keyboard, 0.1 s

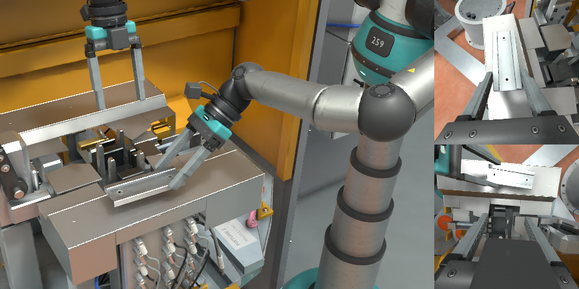R -153 537 918, 13 97 -21, -85 -1 -53, 69. L -59 655 846, -62 71 -34, -48 0 88, 52. Camera 811, 3 57 82, 100 -5 0

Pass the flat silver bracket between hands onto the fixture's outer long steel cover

R> a3 r3 w5 L> d1 f5 q1 x10
